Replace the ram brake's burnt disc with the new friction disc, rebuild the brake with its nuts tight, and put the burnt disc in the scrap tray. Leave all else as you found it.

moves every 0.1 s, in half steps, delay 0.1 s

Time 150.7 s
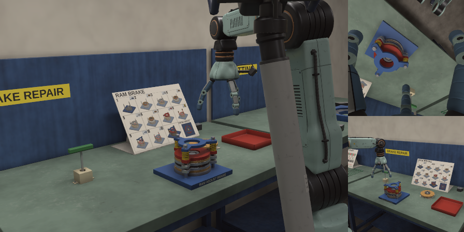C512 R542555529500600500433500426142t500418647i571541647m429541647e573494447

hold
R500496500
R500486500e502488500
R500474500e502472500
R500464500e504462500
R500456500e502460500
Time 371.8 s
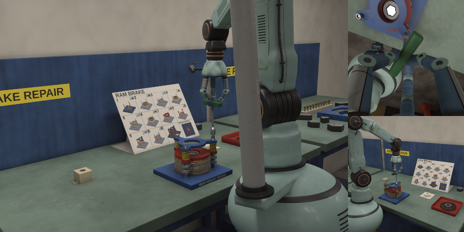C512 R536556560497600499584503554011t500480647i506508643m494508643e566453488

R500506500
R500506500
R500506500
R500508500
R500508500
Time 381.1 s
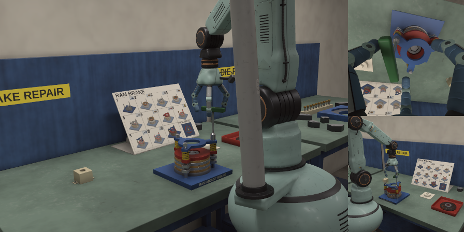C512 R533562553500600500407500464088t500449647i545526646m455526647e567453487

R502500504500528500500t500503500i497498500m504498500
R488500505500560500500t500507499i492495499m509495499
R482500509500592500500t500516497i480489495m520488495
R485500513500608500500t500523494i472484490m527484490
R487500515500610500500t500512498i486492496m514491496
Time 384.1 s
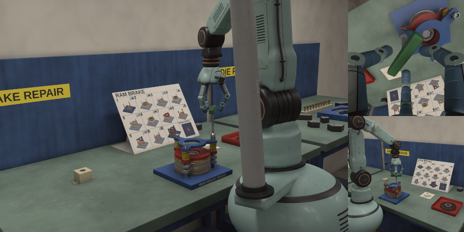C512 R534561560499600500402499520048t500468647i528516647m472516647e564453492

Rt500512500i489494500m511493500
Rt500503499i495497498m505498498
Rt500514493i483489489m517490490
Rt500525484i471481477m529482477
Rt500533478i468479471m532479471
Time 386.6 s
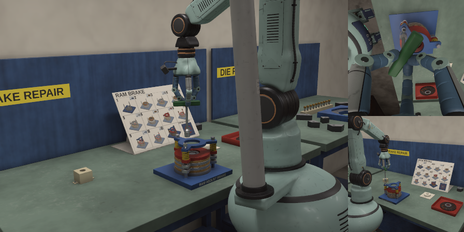C512 R511552540499600500490500600010t500480646i506507642m494507642e571453487

R492520490502502500500
R492518494
R496512496
hold
R500500500
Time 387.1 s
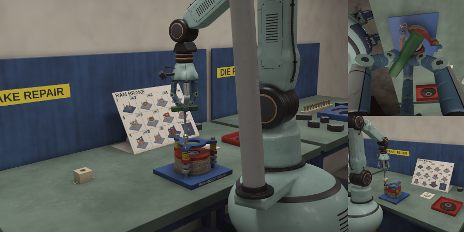C512 R509556539499600501491499600010t500480646i505508642m495508642e570453489

hold
hold
R498500500
R498502498500502500500
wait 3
R500500500500498500500
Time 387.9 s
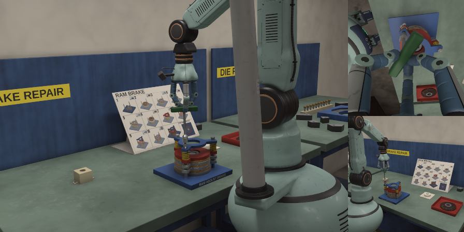C512 R509556538499600501492499600010t500480646i505508642m495508642e570453489

R500502500
R500506500
R500508500
R500508500
R500506500
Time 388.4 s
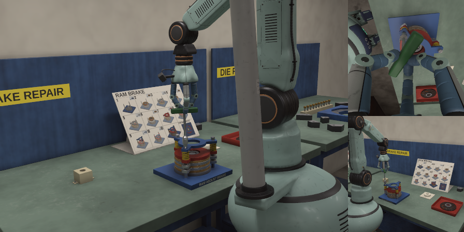C512 R509558538499600501491499600010t500480646i505508642m495508642e569453490

R500506500
R500506500
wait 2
R500500500
hold
Rt500525486i480484482m520485483
R498504502t500509496i492494495m507494495
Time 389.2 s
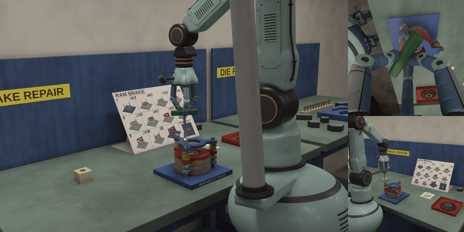C512 R509559538499600501491499600010t500480646i505508642m495508642e568453490

R498506504498498498500t500499500i501500500m499500500
R498506504t500497500i503502500m497502500
R492506506t500496500i504502500m496502500
R463506522500490500500t500483500i519509503m481509503
R436506539500480500500t500468499i533515504m469514504
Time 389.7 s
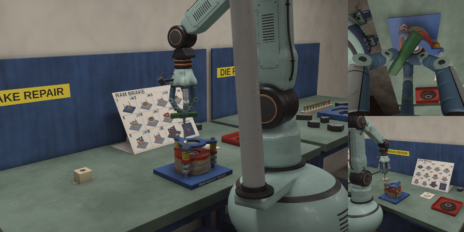C512 R508561539500600500490500600017t500476646i508510642m492510642e566453492

R437504555500478500500t500458497i536517504m465517504
R457502562500478500500t500465495m474512502
R491500561500478502500t500478495i513506500
R519498555500478502500t500491497
R542498536502478502500t500499500i503501499
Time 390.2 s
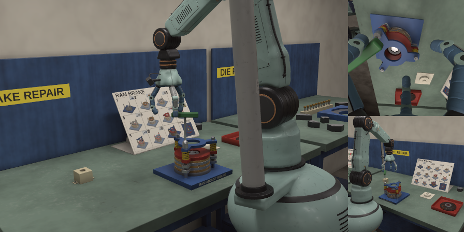C512 R496562554501600499470501596106t500426642i547527647m453527647e553456504

R555500511502478500500t500505502
R557500481502476500500t500508503
R548500456500476500500t500509503
R523500435500478498500t500507502
R492500426500478498500t500506502
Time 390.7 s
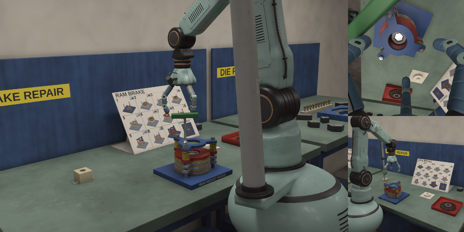C512 R509562554499600500451500587104t500433645i549528646m452528647e560454498

R463500436500478500500t500505502m499500500
R441500449498478500500
R429502476498478500500t500503501
R426500504498478500500t500502500
R439500531498478500500
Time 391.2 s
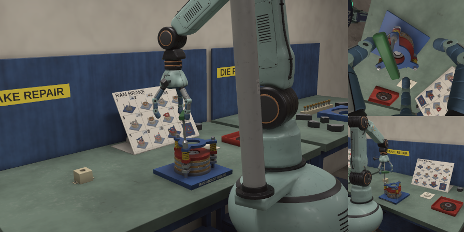C512 R498562539500600500433500575100t500440647i549528646m451528647e560454497

R458500548500478502500
R489500557500478502500
R517500555500478502500
R542500534500478500500
R557500511500478500500t500500499
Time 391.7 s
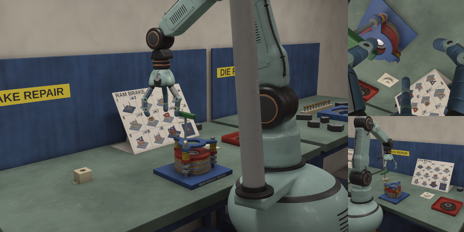C512 R491562551500600499419501559099t500442647i549528646m451528647e551456504

R559500481502478500500
R552500453502478500500
R531500432500478500500t500498500
R504500424500478500500t500497500
R474500429500478498500
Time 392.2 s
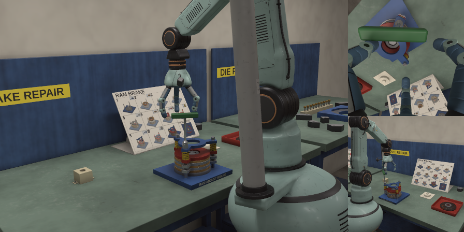C512 R504562544500600500409500540098t500442646i549528646m451528647e561454496

R451500442498478498500t500498500
R434500467498478500500
R430500494498478500500
R443500523498478500500
R460500544498476502500t500502500
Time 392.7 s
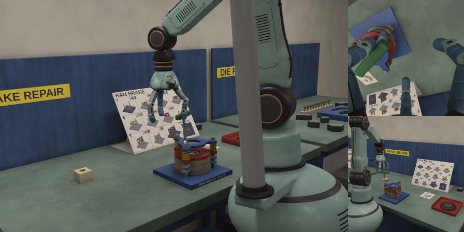C512 R491562532501600501402501520101t500438646i549528646m451528647e557454498

R491500555500478502500
R519500553500478502500t500502500
R544500536500478502500
R563500515500478500500
R567500485502478500500
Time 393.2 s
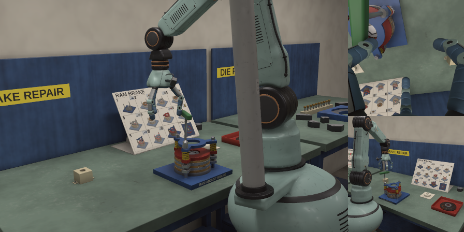C512 R491562544500600499400500498099t500441646i549528646m451528647e553455501

R560500457502478500500
R539500436500478498500t500499501
R516500423500478498500
R486500427500478498500
R461500438498478500500
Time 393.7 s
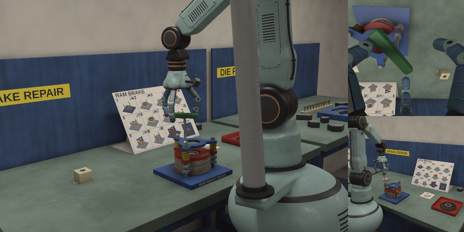C512 R503562532500600501403500477100t500440647i549528646m451528647e567453493

R442500465498478500500
R437500491498478500500t500501499
R445500521498478500500
R462500542498478500500
R491500555500478502500
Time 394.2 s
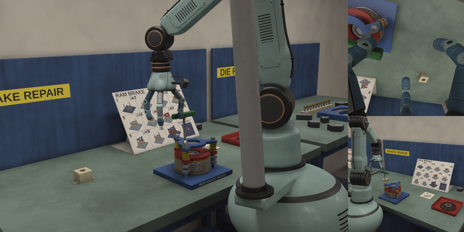C512 R489562525501600500410501457100t500440646i549528646m451528647e558454497

R521500555500478502500
R550500542500476500500
R567500521502476500500
R572500490502478500500
R568500465500478500500
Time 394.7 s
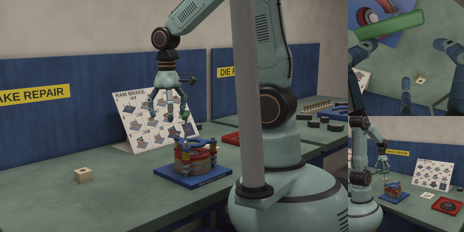C512 R497562537500600500421500438099t500442646i549528646m451528647e560454497

R549500441500478500500t500498501
R524500429500480498500
R494500430500478498500
R469500441500478500500
R452500464498478500500
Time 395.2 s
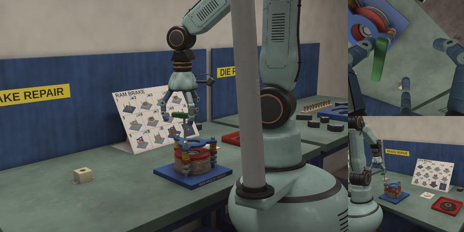C512 R506562521500600501436501423101t500438647i549528646m451528647e574453490

R443500489498478500500t500502500
R447500519498478500500
R462500544498478500500t500502500
R491500559500478500500
R521500563500478502500
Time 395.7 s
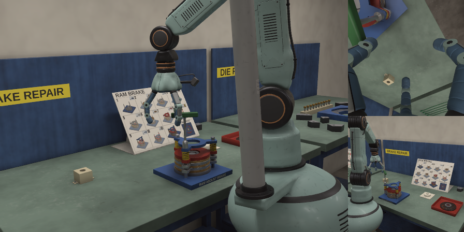C512 R494562521501600500454500411099t500441647i549528646m451528647e563453495

R548500548500478502500t500499499
R568500531500478500500
R576500500502478500500
R573500480502476500500
R545500488502472498500t500499500
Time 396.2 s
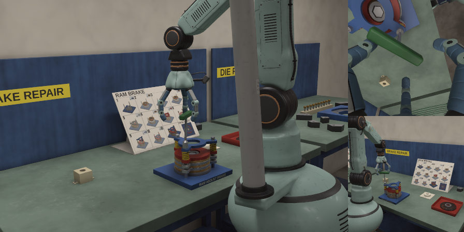C512 R507562531500600499473499404099t500441646i549528646m451528647e570453490

R512500503500470498500
R496500508500480498500
Rt500502500
R500500500500498500500t500503500
R502500500
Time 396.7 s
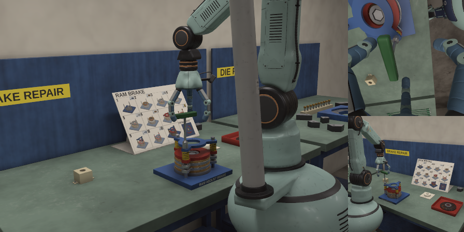C512 R512562530500600500493500400100t500440646i549528646m451528647e573453487

hold
hold
R501502514t500502500i497498500m501500499
R501502524500502500500t500512500i489494500m510495499
R499502516500512500500
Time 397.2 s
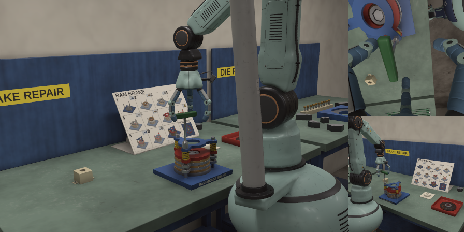C512 R513562531500600500493500400097t500443646i549528646m451528647e573453488

R496500502500528500500t500509500i495497500m505497500
R492500492500562500500i496498500m504497500
R487500489500594500500t500505500i493496500m507495500
R484500491502608500500t500516497i478487495m522487495
R480500495500610498500t500527492i467481487m533481487
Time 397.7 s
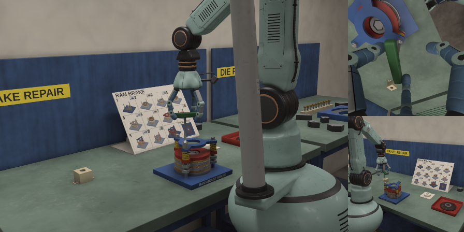C512 R511562532500600500451500413073t500455646i538522646m462523646e571453489

R480500499500610500500t500518495i479488492m521487492
R480500501500610500500t500512498i492495498m508494498
R480500501500612500500t500510499i506503505m492497505
R482502501500604500500t500509499i509505506m484499508
R488504499498568500500t500508499i509506505m480501509
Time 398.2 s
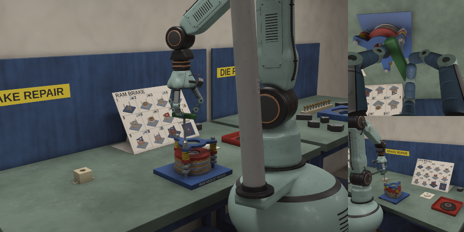C512 R506561533501600501400501497028t500462646i513507640m497513636e568453491

Rt500510498i508505503m474502511
R491506482498514502500t500501499i514508503m463506513
Rt500500499i513507502m462507513
R491506484i510506501
R493506486498506500500t500505499m466509512
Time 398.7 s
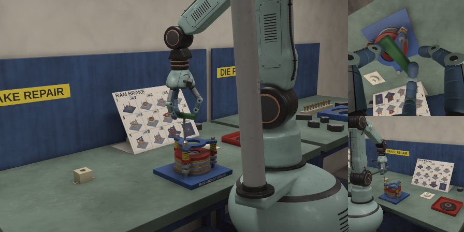C512 R506561535501600501402500522047t500453647i530517646m500513634e567453492

R501508482496468500500t500505499i504502500m466509512
R509508480496428500500t500503499i505503500m465510511
R517508483498408498500t500501499i506503500m469509509
R518504495498402498500m481504503
R507498514498396500500t500499500m491500501
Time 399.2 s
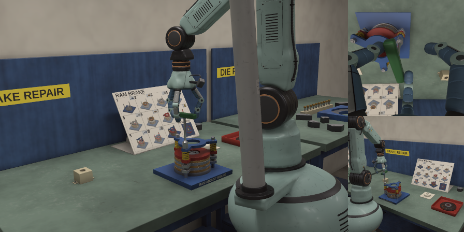C512 R507562531500600501404500473071t500454646i538522646m468524646e569453491

R493494524498402500500
R491496518500438500500m499498500
R496498506500478500500
hold
R502500500
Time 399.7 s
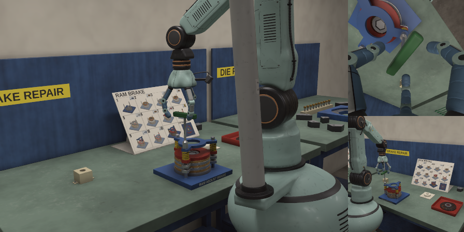C512 R507561535500600500442500418078t500453646i540523646m459523647e568453491

Rt500506500i495497500m505497500
Rt500512500i490494500m511494500
Rt500512500i490494500m511494500
Rt500512500i490494500m511494500
Rt500512500i490494500m511494500
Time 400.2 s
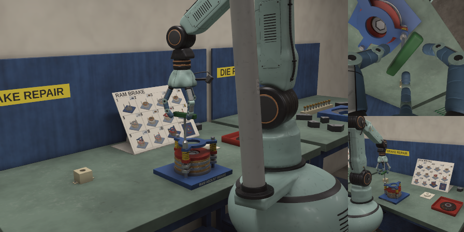C512 R507561535500600500442500419059t500463646i533519646m468519647e568453491

Rt500511500i490494500m511494500
Rt500512500i490494500m511494500
Rt500512500i490494500m511494499
Rt500505500i491495500m505497499
Rt500498499i495497499m500499499
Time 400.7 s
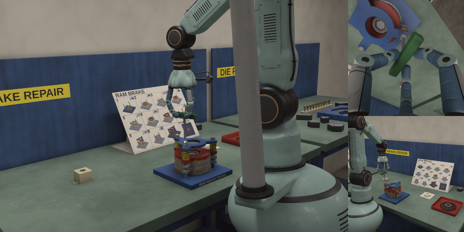C512 R507561535500600500442500419026t500480647i519511647m483511647e568453491

Rt500508497i493495496m507494496
Rt500522490i481487487m521486487
Rt500532482i471481476m532480475
Rt500535477i470478472m532477471
R500496500t500533479i479479480m522479479
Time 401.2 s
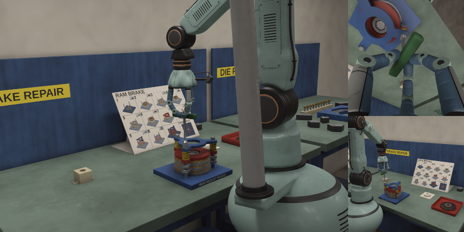C512 R507561535500600500442500419011t500481647i506509643m495509643e568453491

R498478500500502500500t500531481i482480483m518479482
R492460500500508500500t500530482i484480484m516479483
R460466504500532500500t500529483i485480486m515479485
R424482510500556500500i486480487m514479486
R397500513500562500500t500529483i487480487m513479486
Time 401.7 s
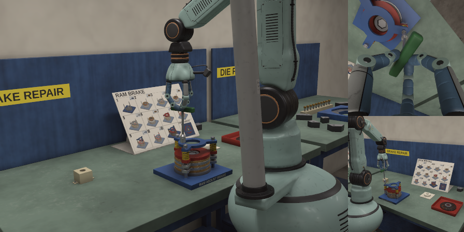C512 R504555536500600500433500426010t500481647i506509642m495509643e568453491

R383510516500562500500i488480488m512479487
R379516514500560502500t500528484i490481489m510480488
R381520514500556502500i491481490m509480489
R381522516500556502500i492481490m508480489
R381524516500556502500t500527484i493481491m507480490
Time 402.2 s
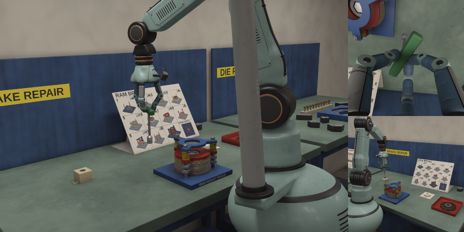C512 R473558540501600500404501473010t500481647i506508643m495508643e543458504

R383528514500554502500
R385530516500554502500i495481492m506480491
R385530516500554502500
R387532516502554504500t500529483i495481492m505480491
R391538514502556504500
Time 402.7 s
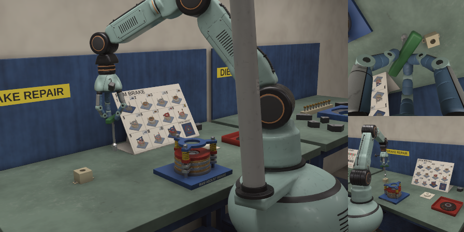C512 R441565545502600499403502525010t500480647i507507643m495507643e516473513

R399540513500556502500
R421538512500550502500i496480492m504479491
R442536509502544502500
R466528506502534502500
R484520503500524502500t500530482i497481493m504480492
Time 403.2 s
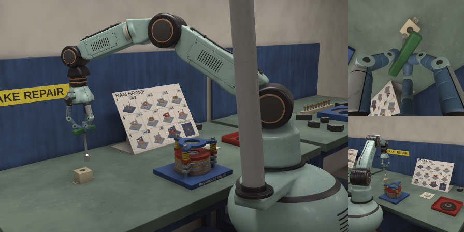C512 R417576548501600500427501568010t500479647i507507643m495507643e497495518

R494510502
R498504502500504502500
hold
R500498500
R500500500
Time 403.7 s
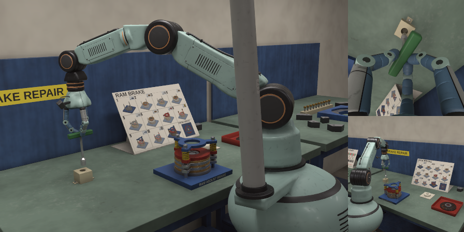C512 R415579549500600500435500576010t500480647i507507643m495507643e495498519

R498508496498500500500
R496514494496502500500
R496514496496504500500
R498512498496502500500m503480492
hold
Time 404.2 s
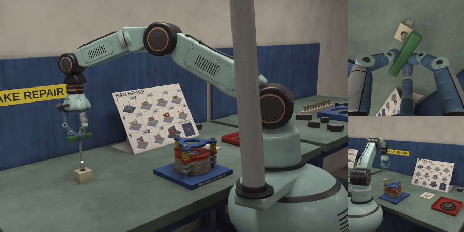C512 R414581548500600497436502577010t500480647i507507643m495507643e494500519

hold
hold
R500502500500502500500
R500506500
R500508500
R500508500
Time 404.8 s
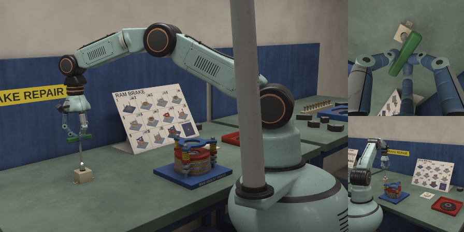C512 R414582548500600497437503577010t500480647i507507643m495507643e494500519

R500508500
R500508500
R500512500
R500514500
R500514500t500531481
Rt500532480i496480493m503479492
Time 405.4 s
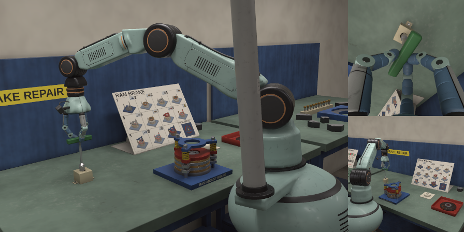C512 R414583548500600497437502577010t500479647i507507643m495507643e493501519

hold
Rt500533479i496480492m504479492
hold
R500508500
R500500500
R500494500
R500490500
hold
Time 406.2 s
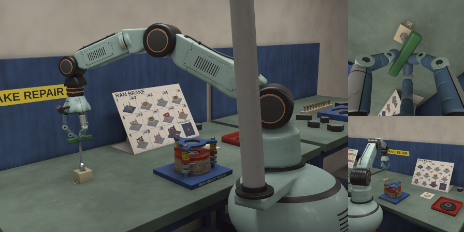C512 R414583548500600497437503577010t500480647i507507643m495507643e494501519

hold
hold
R500500502
hold
R500500502
Rt500532480
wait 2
R500502500
R500504500
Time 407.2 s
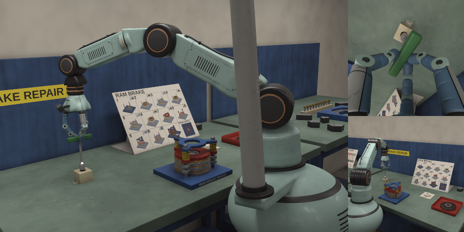C512 R414582548500600497437503577010t500480647i507507643m495507643e494500519

R500506500
R500506498
R500508498
R500510500
R500512500
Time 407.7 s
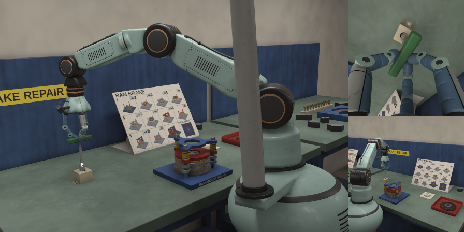C512 R414583548500600497437502577010t500479647i507507643m495507643e493501519

R500516500
hold
hold
R500504500
R500494502t500533479m504478491
R500480502
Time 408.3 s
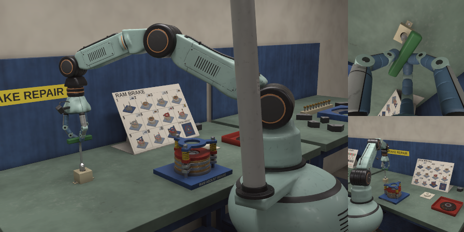C512 R414583548500600497437503577010t500479647i507507643m495507643e493501519

R502470504
R502474506502502500500
R502482508
hold
hold
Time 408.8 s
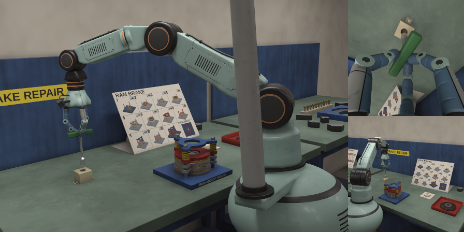C512 R415578549500600497437502578010t500480647i507507643m495507643e494499519

hold
R500510496500498500500
R500518492
R500518492
R498514494
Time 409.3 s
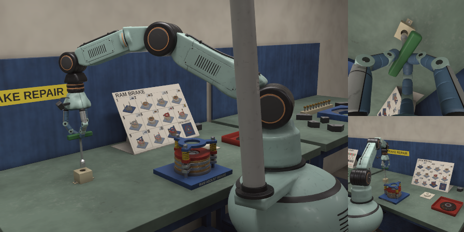C512 R414580548500600497437502577010t500480647i507507643m495507643e494500519

hold
R500502500
hold
hold
R500502498
R500504498
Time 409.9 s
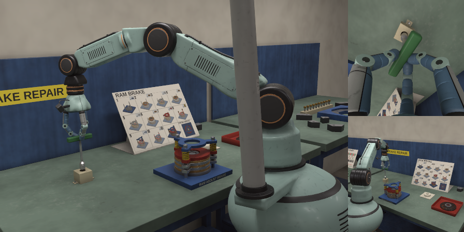C512 R414582548500600497437502577010t500480647i507507643m495507643e494500519

R500506500
R500508500
R500508500
R500508500
R500506500
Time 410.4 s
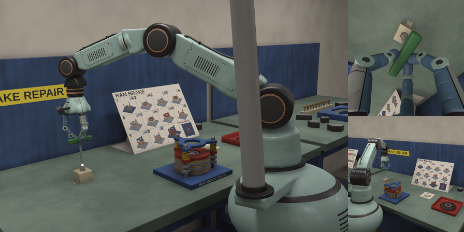C512 R414584548500600497437502577010t500480647i507507643m495507643e493501519

R500506500
R500504500
hold
hold
R500514500
